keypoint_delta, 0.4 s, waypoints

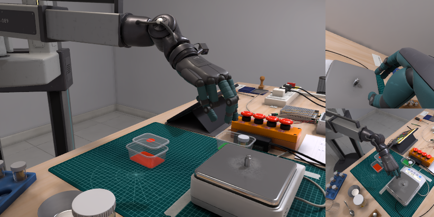R 122 171 497, 25 95 -18, 47 -28 -84, 38, tips 15 22 122, 24 74 123, 6 74 123, -8 32 78, -18 32 70. Camera 353, 0 30 95, 100 0 0

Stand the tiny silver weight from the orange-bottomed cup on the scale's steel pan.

R466489517524497493526481483t500496500i500503500m500503500r500500499l501501500
